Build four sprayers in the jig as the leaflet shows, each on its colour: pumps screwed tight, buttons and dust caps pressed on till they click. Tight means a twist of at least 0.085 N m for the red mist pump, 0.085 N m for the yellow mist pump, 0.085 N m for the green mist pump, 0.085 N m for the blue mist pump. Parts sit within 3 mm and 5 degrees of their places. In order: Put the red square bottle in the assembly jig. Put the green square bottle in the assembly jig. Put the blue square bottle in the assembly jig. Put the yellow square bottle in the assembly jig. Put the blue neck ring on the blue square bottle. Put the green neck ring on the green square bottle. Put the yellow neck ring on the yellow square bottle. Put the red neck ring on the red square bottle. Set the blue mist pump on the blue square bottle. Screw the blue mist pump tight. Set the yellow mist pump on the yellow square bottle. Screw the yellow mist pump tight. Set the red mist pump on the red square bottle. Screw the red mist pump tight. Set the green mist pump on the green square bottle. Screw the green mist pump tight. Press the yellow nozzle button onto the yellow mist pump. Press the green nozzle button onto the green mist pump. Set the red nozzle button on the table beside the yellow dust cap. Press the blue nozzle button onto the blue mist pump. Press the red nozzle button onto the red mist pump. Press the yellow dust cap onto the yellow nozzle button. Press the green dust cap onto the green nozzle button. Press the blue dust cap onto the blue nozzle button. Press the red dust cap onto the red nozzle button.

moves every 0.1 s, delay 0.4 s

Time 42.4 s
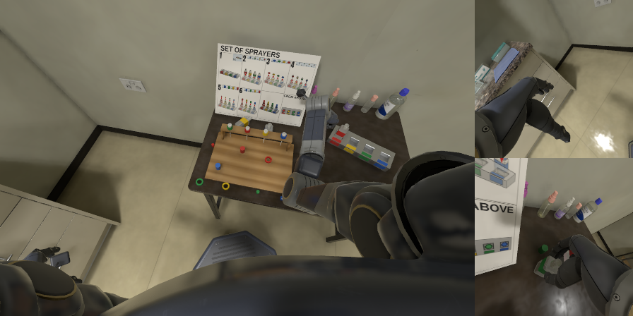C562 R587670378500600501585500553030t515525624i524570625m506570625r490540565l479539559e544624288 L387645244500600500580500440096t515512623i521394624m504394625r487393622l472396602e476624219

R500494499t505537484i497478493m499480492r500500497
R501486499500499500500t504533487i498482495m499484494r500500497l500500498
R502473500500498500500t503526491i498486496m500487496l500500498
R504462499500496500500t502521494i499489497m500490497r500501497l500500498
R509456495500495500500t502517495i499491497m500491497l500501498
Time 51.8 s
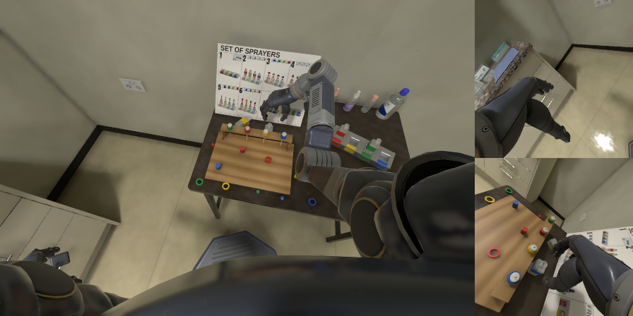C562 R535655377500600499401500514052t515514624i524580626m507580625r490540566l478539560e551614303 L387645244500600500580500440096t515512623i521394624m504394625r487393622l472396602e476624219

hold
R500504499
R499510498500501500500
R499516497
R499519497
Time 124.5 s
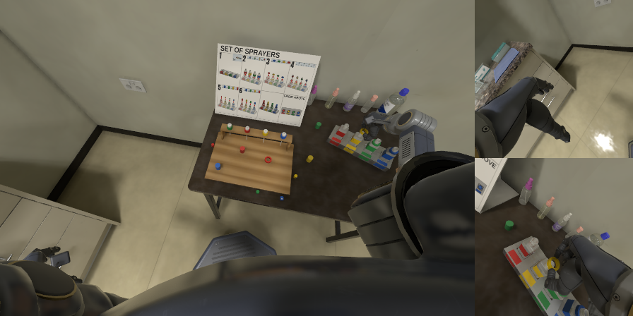C562 R628662365500600502517498599014t518527607i518565608m506545563r490543556l478542551e599611265 L387645245500600500580500440096t515512623i521394624m504394625r487393622l472396602e475624219

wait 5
R499500500
R500502500
R500503499
R499504499
R499504499
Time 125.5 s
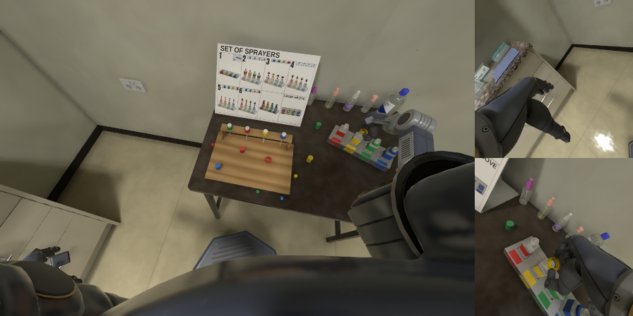C562 R628661365500600502517498599014t518527607i518565608m506545563r490543556l478542551e599611265 L387645245500600500580500440096t515512623i521394624m504394625r487393622l472396602e475624219

R499504500
R499503500
R499503499
R499504498
R499504499
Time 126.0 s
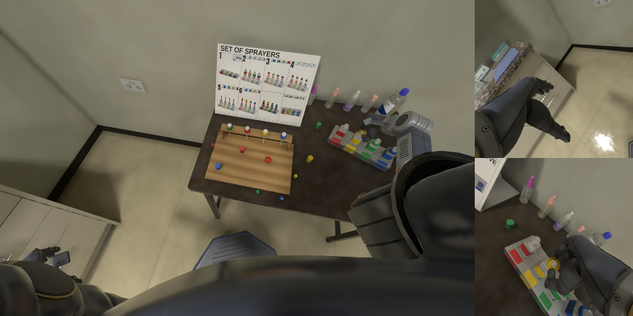C562 R628664365500600502517498599014t518527607i518565608m506545563r490543556l478542551e598611266 L387645245500600500580500440096t515512623i521394624m504394625r487393622l472396602e475624219

R499503499
R499502499
R500501498
R500500499
hold
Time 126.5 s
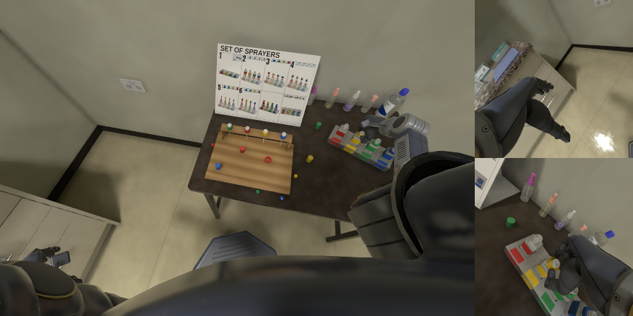C562 R628666365500600502517498599014t517527607i518565608m506545563r490543556l478542551e598612266 L387645245500600500580500440096t515512623i521394624m504394625r487393622l472396602e475624219

R499499499
Rt500504499i501491496
Rt500502499i500496498
R499498499t500499500i500501500
R499497499t499498500i500502500
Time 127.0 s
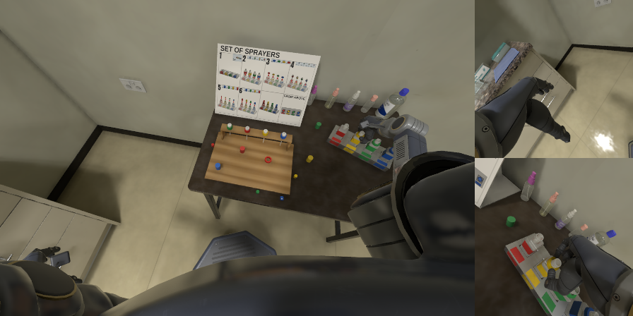C562 R628667365500600502517498599014t518526607i518565608m506545563r490543556l478542551e598612266 L387645245500600500580500440096t515512623i521394624m504394625r487393622l472396602e475624219

Rt499496500i500503500
R499493499t499495501i500504500
R499487499t499492500i499509500m500499504r500499504l500499501
R495480498t499495499i499507499m500498507l500498505
R489474497500499500500m500498507r500498507l500499504
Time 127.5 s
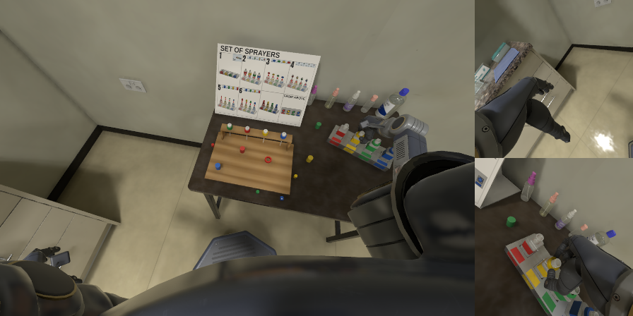C562 R628667365500600502517498599016t517525607i518567608m506545563r490543556l478542551e598612266 L387645245500600500580500440096t515512623i521394624m504394625r487393622l472396602e475624219

R475474495500495500500t500500499m500499507l500499503
R461478493500491500500m500500505r500500503l500500502e493508490
R452485491500489500500r500500502e489511490
R450490489500488501500r500500502l501500502e488511490
R449492488499488501500e487510490
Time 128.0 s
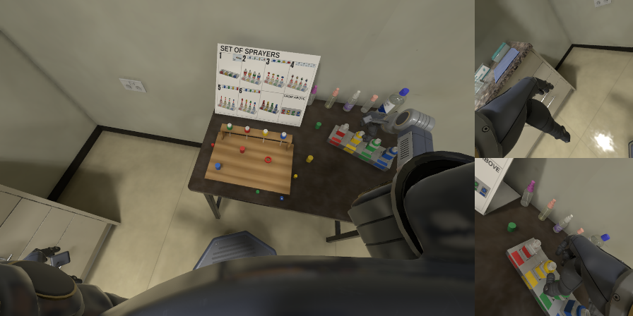C562 R624657364500600502515498599027t516518606i517575608m506543570r490541561l478540555e599611263 L387645245500600500580500440096t515512623i521394624m504394625r487393622l472396602e475624219

R448493488499488500500r500500502l500500502e487510492
R449494487499488500500l500500502
R450495487499488501500r500499501
R451496488500489501500
R450497490500489500500e487508498
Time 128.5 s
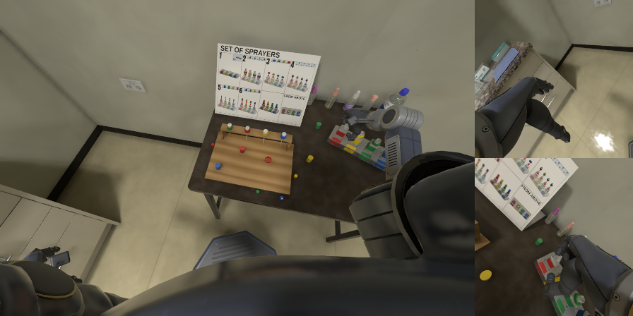C562 R598651359500600502494498600027t516518606i517576607m506543574r490541565l479540558e592617257 L387645245500600500580500440096t515512623i521394624m504394625r487393622l472396602e475624219

R450500490499488500500e486508500
R450504489499488500500
R449508488500488501500
R450512488500488501500
R453518489500489500500
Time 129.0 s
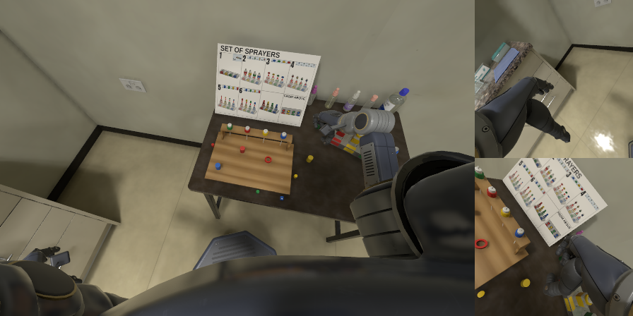C562 R570649353500600501472499596027t516518606i517576607m506543574r490540566l478540559e585622255 L387645245500600500580500440096t515512623i521394624m504394625r487393622l472396602e475624219

R457524490500489500500
R465532492500489500500
R473538493500489500500
R483537495500491501500
R493533498500494501500
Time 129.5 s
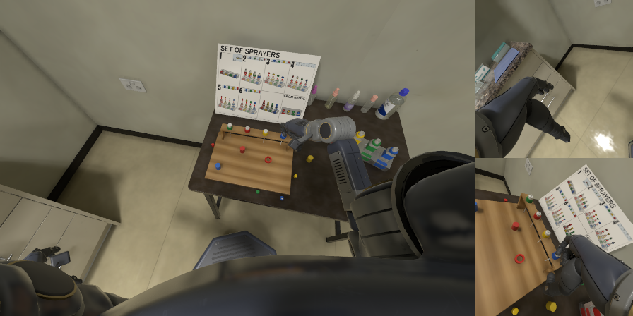C562 R543656347499600500451499587027t516518606i517576607m506543574r490540566l478540559e576626253 L387645245500600500580500440096t515512623i521394624m504394625r487393622l472396602e476624219

R498525500500496500500
R499516500
R500507499
hold
hold
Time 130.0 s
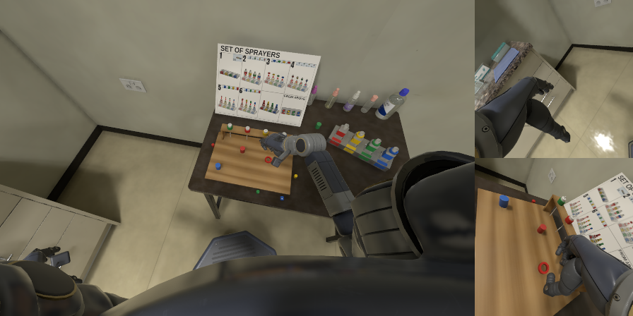C562 R532676345499600500438500578027t516518606i517576607m506543574r490540566l478540559e574627253 L387645245500600500580500440096t515512623i521394624m504394625r487393622l472396602e476624219

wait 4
R501500500
hold
hold
R500504499
R500509499
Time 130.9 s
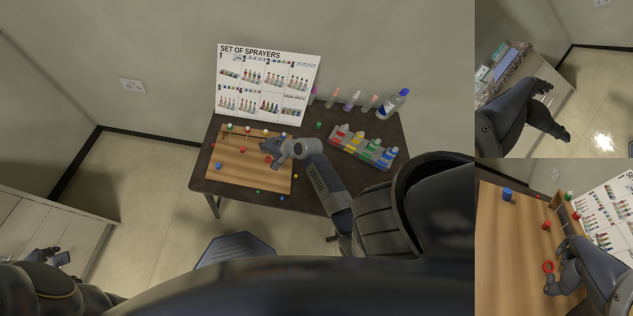C562 R532678345499600500437500578027t516518606i517576607m506543574r490540566l478540559e574627252 L387645245500600500580500440096t515512623i521394624m504394625r487393622l472396602e476624219

R500512499
R499513499
R500510499
R500506499t500504500i500496500
R500503500t501511500i501488500
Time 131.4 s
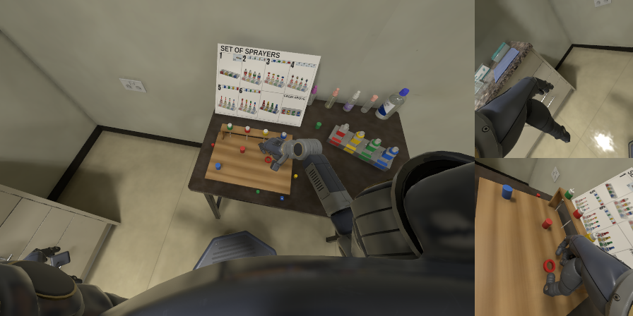C562 R533681345499600500437500578027t516518606i517576607m506543574r490540566l478540559e574627252 L387645245500600500580500440096t515512623i521394624m504394625r487393622l472396602e476624219

Rt501511500
Rt501509500i501490501
R500501499500499500500t501501500i500501500
Rt500496499i501498499r500500499
Rt500499498i501495497m500500497r500500497l500500498
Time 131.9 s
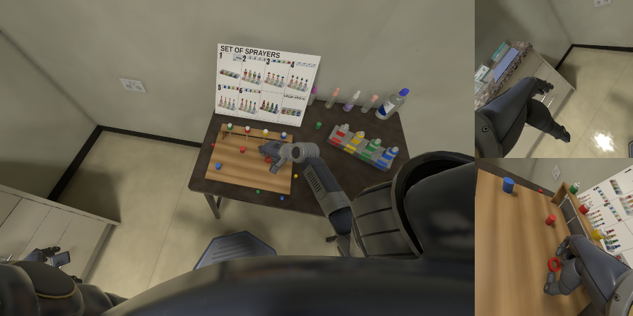C562 R532685345499600500437499578017t516524606i517569607m506543574r490540566l478540559e573627253 L387645245500600500580500440096t515512623i521394624m504394625r487393622l472396602e476624219

Rt499501498i501493497l501500497
Rt500504499m500500497r500500497
R501499499t500506499i501493498m500500497r500500497l501501498
R501494499t500506499i501492498m500500497r500500497l501500498
R500486499m500500497r500500497l500500498
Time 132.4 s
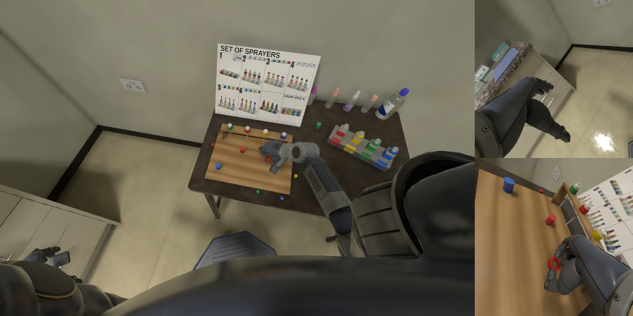C562 R532685345499600500436499577015t517524605i518565606m506543572r490540564l478540558e574627253 L387645245500600500580500440096t515512623i521394624m504394625r487393622l472396602e476624219

R500472499i502491497m500500497r500500497l500500498
R501460498500501500500
R506454500500504500500m500500497r500501498l500501498
R514453504500508500500
R526458509500510500500
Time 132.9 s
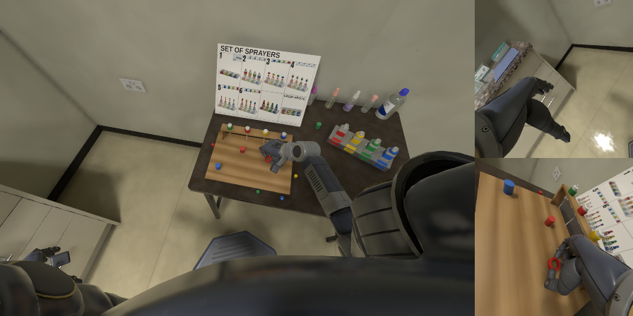C562 R532681345499600500436499577013t518526607i517565608m506544568r491540560l479540555e575626252 L387645245500600500580500440096t515512623i521394624m504394625r487393622l472396602e475624219

R537467513500511500500m500501498r499501499l500501498
R544475516500511500500
R547481518500511500500
R548486517500512500500i501490495m500501499r500501499
R549489516500512500500e515491507
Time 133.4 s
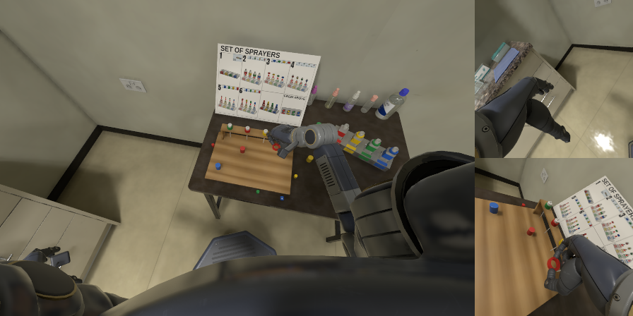C562 R541657348499600501447499585013t518526607i518565608m507544564r491541558l479541552e579625255 L387645245500600500580500440096t515512623i521394624m504394625r487393622l472396602e476624219

R550492516500511500500e514491508
R550494517501511500500
R550496518501512500500
R551498518501512500500
R550502517501512499500e512489511
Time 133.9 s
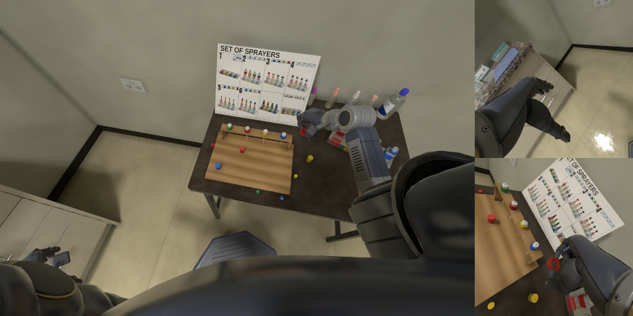C562 R568649358499600500467499594014t518526607i518565608m506545562r490542556l478542551e589619261 L387645245500600500580500440096t515512623i521394624m504394625r487393622l472396602e475624219

R547505517501512499500e514486511
R546509516501512500500e516484511
R544514513501511500500e510488511
R533521509500508499500e502496510
R521525506500506499500
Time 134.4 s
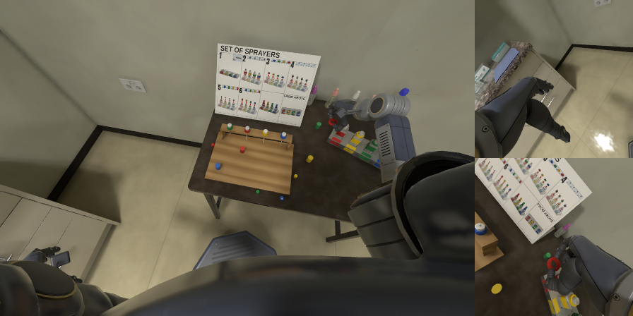C562 R596648368499600501489499599014t518526607i517565608m506545562r490542556l478542551e598611267 L387645245500600500580500440096t515512623i521394624m504394625r487393622l472396602e475624219

R509521502
R501513499
R499506498
hold
R499499499
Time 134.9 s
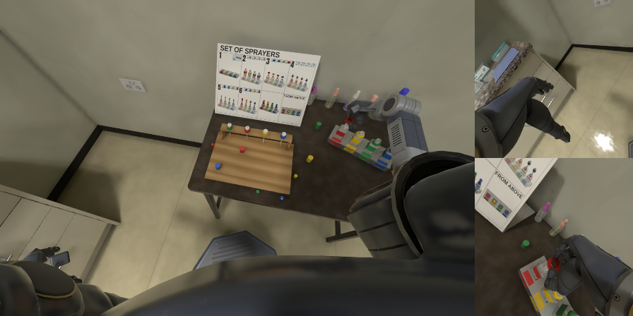C562 R614659374499600501505499600014t518526607i517565608m506545562r490542556l478542551e600608272 L387645245500600500580500440096t515512623i521394624m504394625r487393622l472396602e475624219

hold
hold
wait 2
R499498498t498505497r500501499
hold
hold
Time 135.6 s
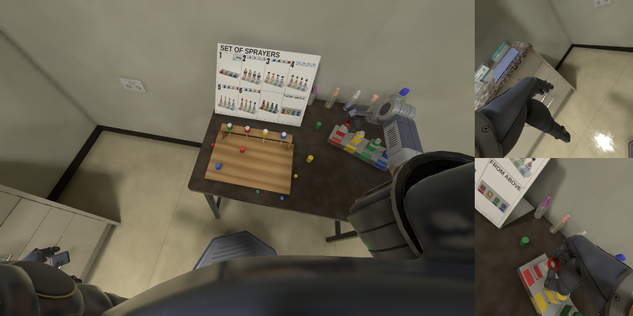C562 R614661374499600501505499600014t518526607i517565608m506545562r490542556l478542551e599608272 L387645245500600500580500440096t515512623i521394624m504394625r487393622l472396602e475624219

R499499499
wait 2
R499499499
R499501499
R499503499
R499504499
R499503500
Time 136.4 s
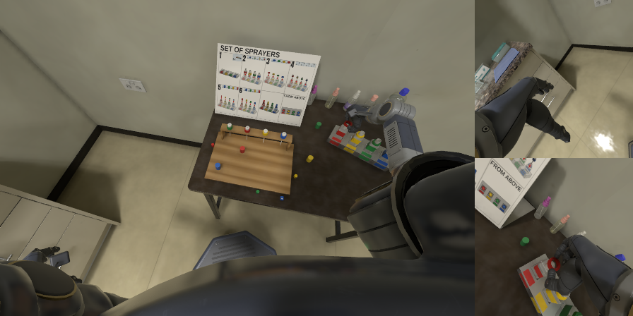C562 R614661374499600501505499600014t517527607i517565608m506545562r490543556l478542551e599609271 L387645245500600500580500440096t515512623i521394624m504394625r487393622l472396602e475624219

R499503500
R500503499
R500503499
R500503499
R499503499
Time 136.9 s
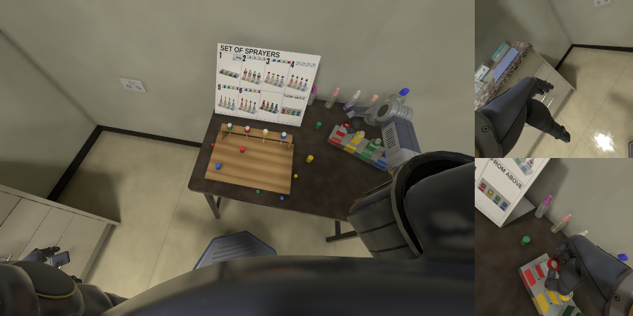C562 R614663375499600501505499600014t517527607i517565608m506545562r490543556l478542551e599609272 L387645245500600500580500440096t515512623i521394624m504394625r487393622l472396602e475624219

R499504499
R500504499
R500504499
R499502498
R499501498t498504498
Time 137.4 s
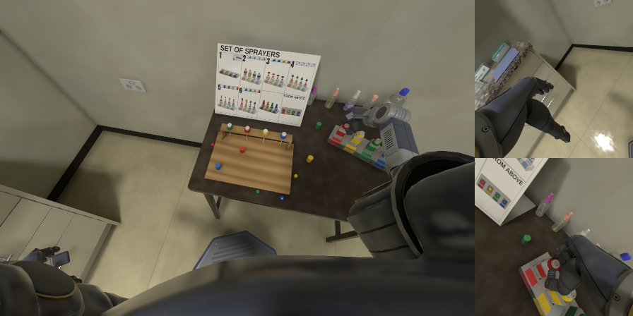C562 R614666375499600501505499600014t517527607i517565608m506545562r490543556l478542551e598609272 L387645245500600500580500440096t515512623i521394624m504394625r487393622l472396602e475624219

hold
R500499499
hold
hold
hold
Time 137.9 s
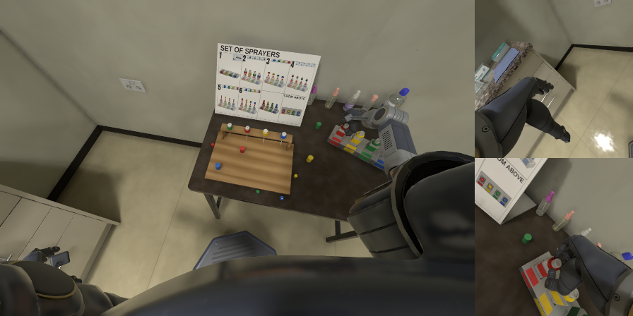C562 R614667375499600502505498600014t517526607i517565608m506545562r490543556l478542551e598610272 L387645245500600500580500440096t515512623i521394624m504394625r487393622l472396602e475624219

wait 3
R499499499t499502499i501495498
Rt500499500i500500501
Rt500498500i500502500
Rt500497500i500503500
Rt499496500i499504499
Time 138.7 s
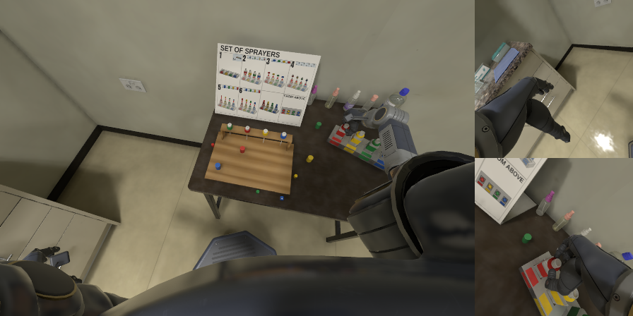C562 R614667375499600502505499600014t516526607i517565608m506545562r490543556l478542551e598609272 L387645245500600500580500440096t515512623i521394624m504394625r487393622l472396602e475624219

Rt499492500i498510499m500499503r500499502l500499502
Rt500494499i499510499m500498507r500499503l500499503
Rt500496500i499506500m500499508r500498507l501497504
Ri500501500m500499507r500500505l501498505
Rm500500505r500499503l500500504
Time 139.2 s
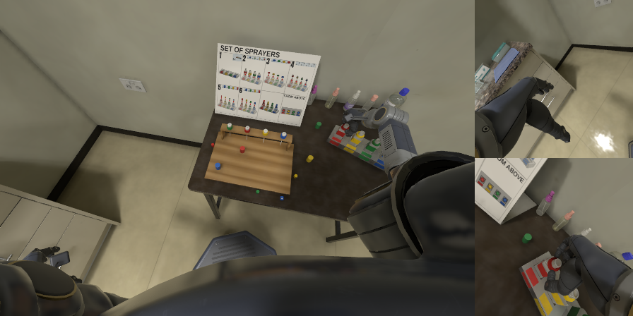C562 R614667375499600501505499600021t516521607i517570608m506545563r490543556l478542551e598609272 L387645245500600500580500440096t515512623i521394624m504394625r487393622l472396602e475624219

Rm500500502r500500502l500500503
Rt500501500m500500503r500500502
R499495498m500500503r500500502l500500502
R499489498m499500504r500500502
R497485498m500501502l500500501
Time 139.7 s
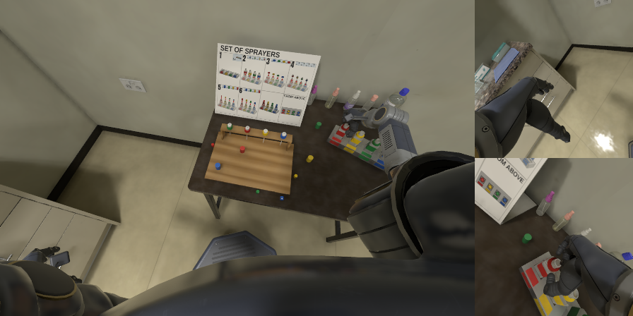C562 R614667375499600502505498600027t516517607i516576608m506543572r490541562l478540557e598609272 L387645245500600500580500440096t515512623i521394624m504394625r487393622l472396602e475624219

R493482498501499500500m500501500r500500502
R483485495500497500500m500500499
R469489492500495500500
R456493490499493500500
R449495490499492500500e488512492
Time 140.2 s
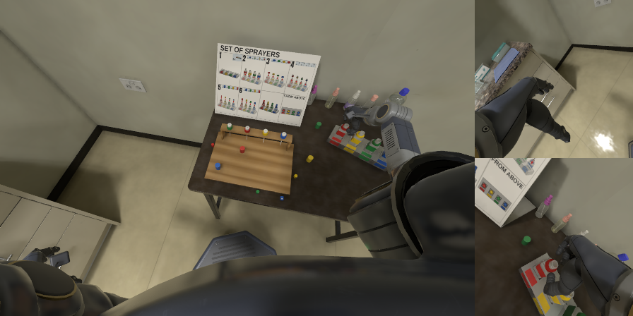C562 R613661374499600502504498600026t516518607i516576608m506544575r490541565l478539559e599609271 L387645245500600500580500440096t515512623i521394624m504394625r487393622l472396602e475624219

R451496491499493500500r500499500e487512494
R458498492499494500500
R469499494500495500500
R480500495500496501500
R490500497
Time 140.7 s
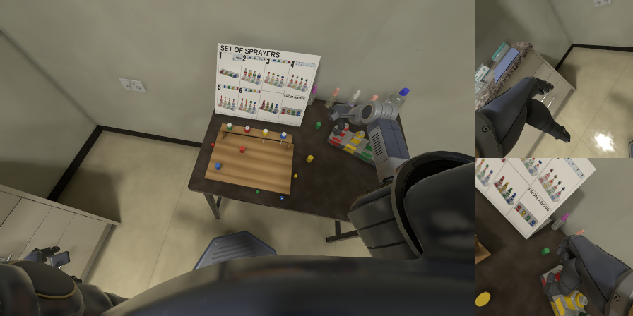C562 R590658370500600501492499600026t516519607i516576608m506543575r490541566l478539559e595614266 L387645245500600500580500440096t515512623i521394624m504394625r487393622l472396602e475624219

R496500498
hold
hold
hold
hold
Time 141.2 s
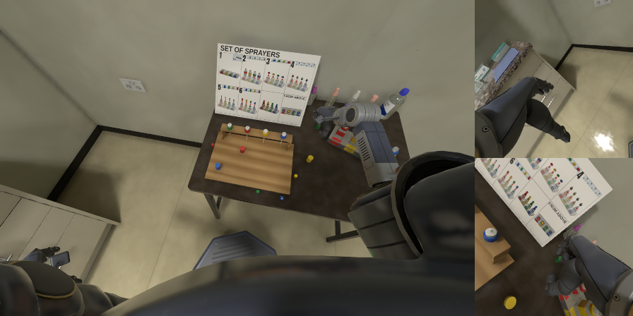C562 R580658368499600500487500599026t516519607i516576608m506543575r490540566l478539559e593616265 L387645245500600500580500440096t515512623i521394624m504394625r487393622l472396602e475624219

hold
R500500499
hold
R500499499
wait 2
Ri500500501
Rt501498504i500504506m500500505
Rt503490513i501514515m499506524
Rt502479516i505524516m499530544
Rt499474512i504524509m500554544
Rt500479504i505512503m501552526
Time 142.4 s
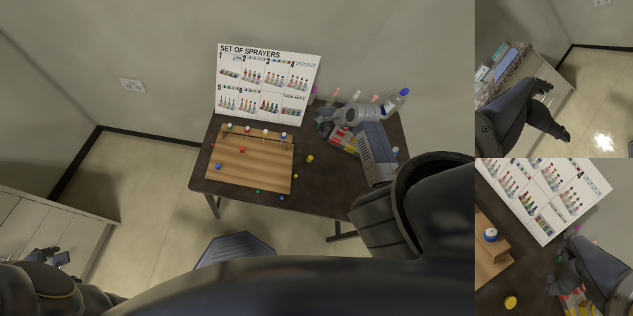C562 R580658368499600500487500599027t516518608i516577609m506543575r490540566l478539559e593616265 L387645245500600500580500440096t515512623i521394624m504394625r487393622l472396602e475624219

Rt498489500i504505500m502537507
Rt498496499i503502500m501517500
hold
Rt499499500
hold
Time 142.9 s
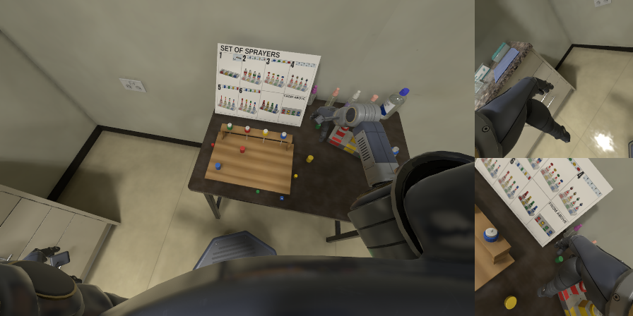C562 R580658368499600500487500599096t517489623i522604625m506599625r490540566l478539559e593616265 L387645245500600500580500440096t515512623i521394624m504394625r487393622l472396602e475624219

R499498499
R499493499
R496486498t500506501i500495501m500495500
R485478496500498500500t500514501i500488501m500488500
R473475493500495500500t500514501i500486501m500488500
R461478491500493500500t500511501i501488500m500488500e497502505
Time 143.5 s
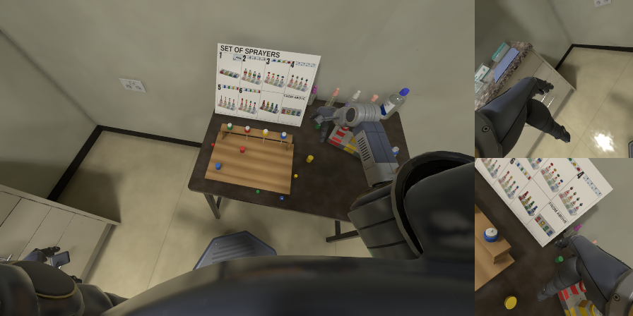C562 R580658368499600500487500599096t515487623i523606624m506606625r490540566l478539559e593615265 L387645245500600500580500440096t515512623i521394624m504394625r487393622l472396602e475624219

R453484491500492500500i501489500m500488500e493504507
R451489491500492500500t500502499i500489500m500488500e493503509
R455494491500493500500t500501498i500488500m500488500e493503509
R463503492500495500500t500507499i500488500m500488500
R474511494500497500500t500510500i500495500m500490500
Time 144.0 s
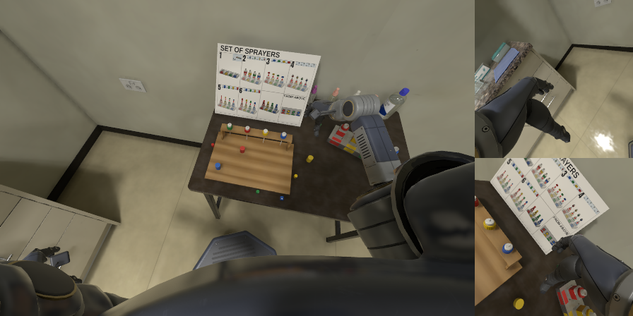C562 R566647365499600500479499598073t515503627i524590626m506592625r490540566l478539559e593615267 L387645245500600500580500440096t515512623i521394624m504394625r487393622l472396602e475624219

R487513496500498500500t500511500i500495500m500495500
R497510498t500511500m500497500
R500505499t500501500
Rt500507499i499494499m500494499r500501498l501500499
Rt500501500i500499500m500499500r500501500l501500500
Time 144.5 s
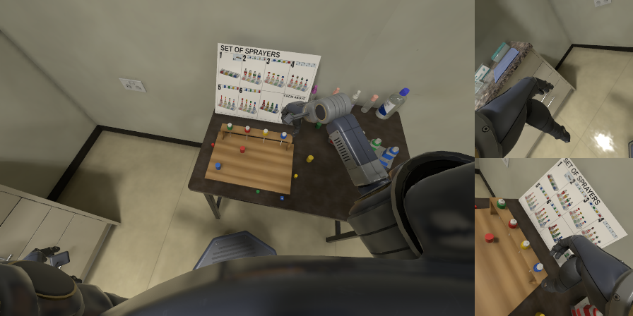C562 R547648361499600500469500595048t515511625i524575626m506574625r490540566l478539559e589618269 L387645245500600500580500440096t515512623i521394624m504394625r487393622l472396602e475624219

Rt500510499i500496499m500497499r500500499
R500501499t500502500i500502500m500503500r500500501l500500501
R500506499i500502500
R500512498m500502501
R499517498
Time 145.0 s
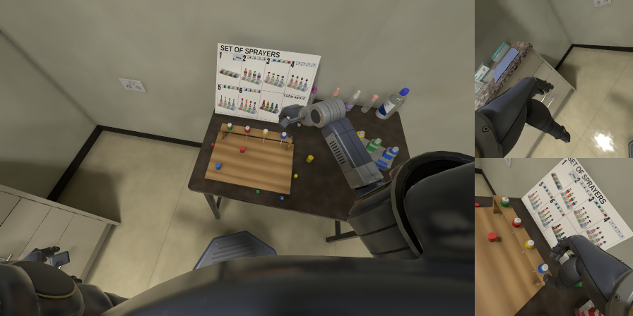C562 R546650361499600500469500595035t515520624i523570625m506570625r490541565l479539559e588618269 L387645245500600500580500440096t515512623i521394624m504394625r487393622l472396602e475624219

R499519499
R500514499
R501508499t500505500i500496500m500495500
R500503499t500512500i500489500m500487500
Ri500489500
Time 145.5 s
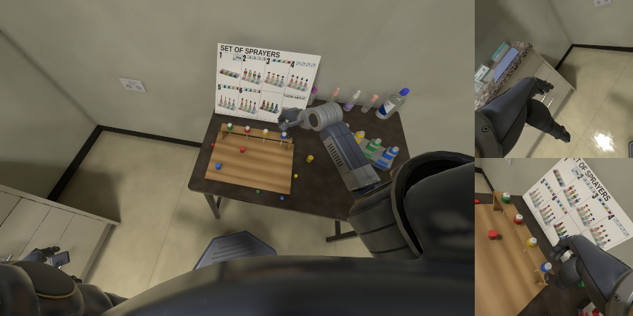C562 R546657361499600500469500595035t515522624i524572625m506572625r490540566l479539560e586620267 L387645245500600500580500440096t515512623i521394624m504394625r487393622l472396602e475624219

R500500499500499500500t500502500i500499500m500498499
Rt501508498i499498499m500497498r500500498l500500498
Rt501515495i499495498m500494496r500500497
Rt502518494i499492497m499491496l501500497
Ri499491497m499490496r500500497
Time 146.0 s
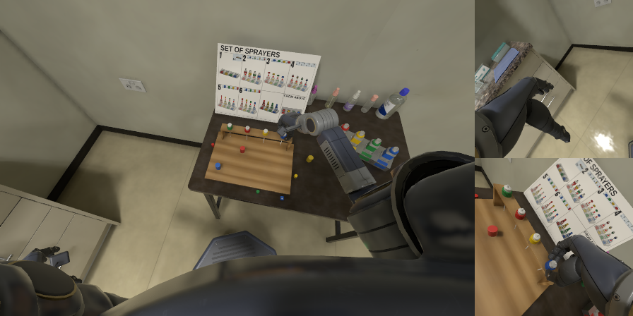C562 R546660361499600500468500595018t515530625i524563626m506562626r490540566l479539560e586620266 L387645245500600500580500440096t515512623i521394624m504394625r487393622l472396602e475624219

Rt501515495r500500497l501501498
R500497499l500500498
R500492499m500492497r500500497l500500498
R500485499t500516495i499491498l500500498
R500473499r500500497l500501498e505496506
